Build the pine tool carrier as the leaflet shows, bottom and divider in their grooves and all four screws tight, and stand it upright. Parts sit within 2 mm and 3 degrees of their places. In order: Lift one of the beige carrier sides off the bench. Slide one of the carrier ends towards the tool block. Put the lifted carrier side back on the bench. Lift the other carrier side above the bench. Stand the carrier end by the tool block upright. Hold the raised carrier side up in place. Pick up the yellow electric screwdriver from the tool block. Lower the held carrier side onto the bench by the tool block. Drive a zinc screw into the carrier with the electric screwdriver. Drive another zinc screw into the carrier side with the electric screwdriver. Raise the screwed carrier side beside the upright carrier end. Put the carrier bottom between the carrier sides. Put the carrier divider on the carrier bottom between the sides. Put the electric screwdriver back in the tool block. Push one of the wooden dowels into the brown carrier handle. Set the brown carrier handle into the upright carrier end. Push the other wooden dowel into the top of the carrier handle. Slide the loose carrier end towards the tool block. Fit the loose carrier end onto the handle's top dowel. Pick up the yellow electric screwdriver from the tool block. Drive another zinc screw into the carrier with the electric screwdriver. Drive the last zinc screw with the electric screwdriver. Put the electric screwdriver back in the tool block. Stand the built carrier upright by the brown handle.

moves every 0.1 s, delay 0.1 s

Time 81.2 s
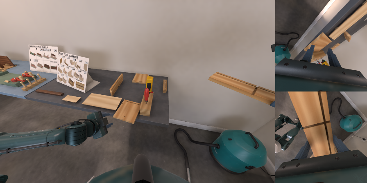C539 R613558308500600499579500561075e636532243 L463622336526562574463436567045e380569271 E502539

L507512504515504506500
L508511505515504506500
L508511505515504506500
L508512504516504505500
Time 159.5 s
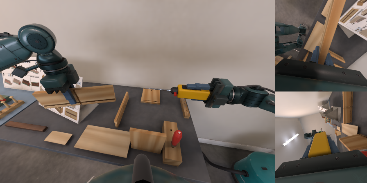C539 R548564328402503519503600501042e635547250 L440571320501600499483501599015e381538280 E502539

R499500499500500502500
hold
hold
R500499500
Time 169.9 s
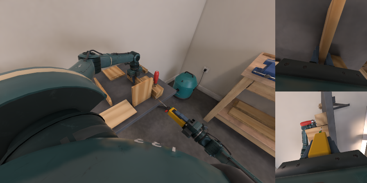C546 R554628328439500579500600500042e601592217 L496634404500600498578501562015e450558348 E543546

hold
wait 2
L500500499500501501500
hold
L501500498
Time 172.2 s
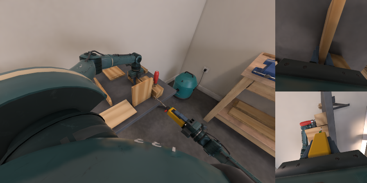C546 R554628328439500580500600500042e601592217 L498636402498600499579502562015e450559348 E543546

hold
L500501500
L500504500
L500507499
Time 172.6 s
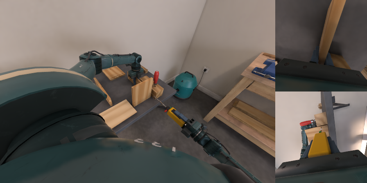C546 R554628328439500580500600500042e601592218 L498636403498600499578502562015e451559348 E543546

L500509499
L500510499
L500512499
hold
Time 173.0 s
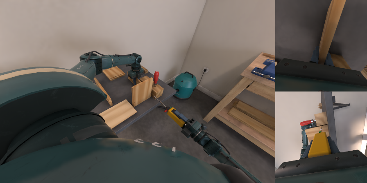C546 R554628328439500580500600501042e601592218 L498636403498600499579502562015e451559349 E543546

L500513499
hold
hold
hold
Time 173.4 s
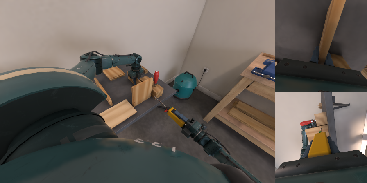C546 R554628328439500580500600501042e601592218 L498636403498600499578502562015e451559349 E543546

hold
hold
hold
hold
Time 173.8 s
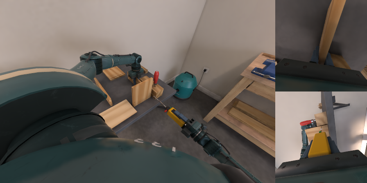C546 R554628328439500580500600501042e602592218 L498636403498600499578502562015e451559349 E543546

hold
R500500503
R499500503
R498501504
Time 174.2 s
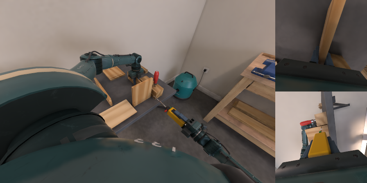C546 R554627329439500580500600501042e601592219 L498636403498600499578502562015e451559349 E543546

R497501505
R497501507
R496501508
R496501508
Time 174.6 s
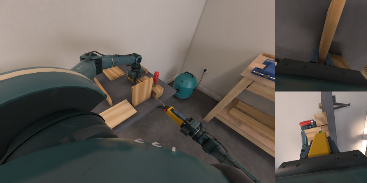C546 R553628331439499579500600501042e600593221 L498636403498600499578502562015e451559349 E543546

R496500507499500500500
R496500507
R497500506
R498501505
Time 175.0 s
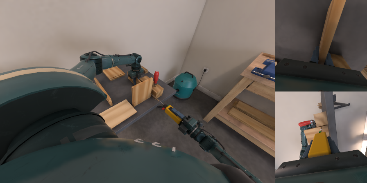C546 R551628333439500579500600500042e599593223 L498636403498600499578502562015e451559349 E543546

R499501504
hold
hold
hold
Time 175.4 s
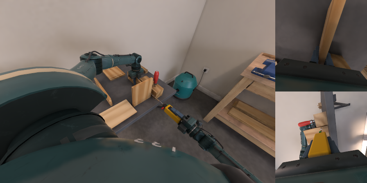C546 R551628334439500579500600500042e599593223 L498636403498600499578502562015e451559349 E543546

hold
hold
R500502503
R500502504
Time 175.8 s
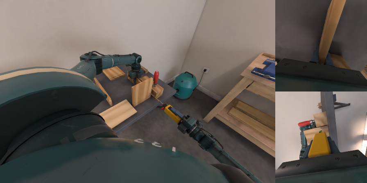C546 R551628334439500580500600500042e598593223 L498636403498600499578502562015e451559349 E543546

hold
hold
hold
hold
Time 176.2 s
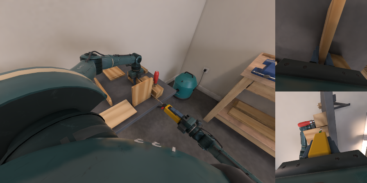C546 R551628334439500579500600500042e598593224 L498636403498600499578502562015e451559349 E543546

R500500501
hold
hold
hold
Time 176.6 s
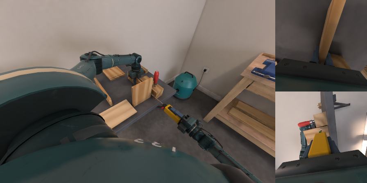C546 R551628334439500579500600500042e598593224 L498636403498600499578502562015e451559349 E543546

hold
R500500502
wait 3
R501500501
hold
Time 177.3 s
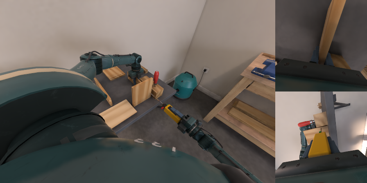C546 R551628334439500579500600500042e598593224 L498636403498600499578502562015e451559349 E543546

R501501501
R500501501
hold
hold
hold
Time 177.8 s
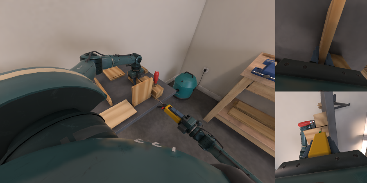C546 R551628334439500579500600500042e598593223 L498636403498600499578502562015e451559349 E543546

hold
hold
hold
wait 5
R499501503
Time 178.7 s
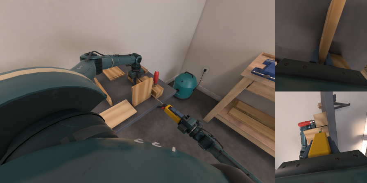C546 R551628334439500579500600500042e598593223 L498636403498600499578502562015e451559349 E543546

hold
R499500503
R499500503
R499500504
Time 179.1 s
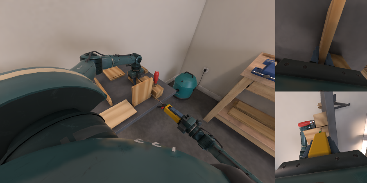C546 R550628334439500579500600500042e598593224 L498636403498600499578502562015e451559349 E543546

R499501504
R499501503
R499501503
R499501503
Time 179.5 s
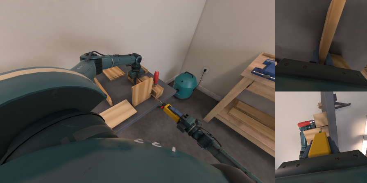C546 R550628335439500579500600500042e597593225 L498636403498600499578502562015e451559349 E543546

R499501503
R499501503
R499501503
R499500503
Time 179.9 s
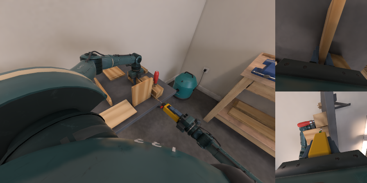C546 R549628336439500579500600500042e597593225 L498636403498600499578502562015e451559349 E543546

R499500503
R499500503
R499501503
R499501503
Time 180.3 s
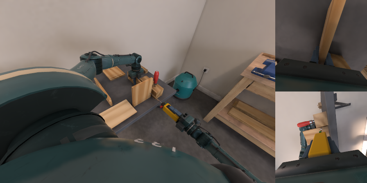C546 R549628336439500579500600500042e597593226 L498636403498600499578502562015e451559349 E543546

R499501503
R499501503
R499501503
R499500503
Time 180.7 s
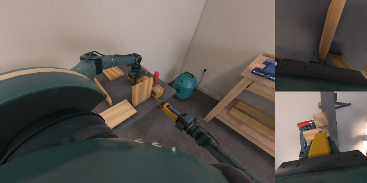C546 R548628337439500579500600500042e596593227 L498636403498600499578502562015e451559349 E543546

R499500503
R499500503
R499501503
R499501503
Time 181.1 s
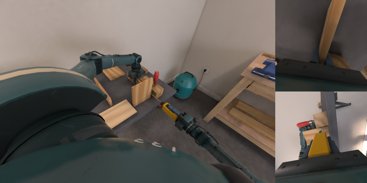C546 R548628338439500579500600500042e596593227 L498636403498600499578502562015e451559349 E543546

R499501503
R499501503
R499501503
R499500503
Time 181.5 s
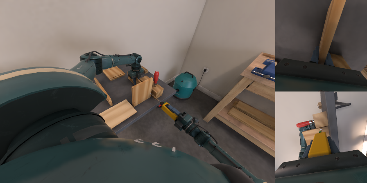C546 R547628338439500579500600500042e595593228 L498636403498600499578502562015e451559349 E543546

R499500503
hold
hold
hold
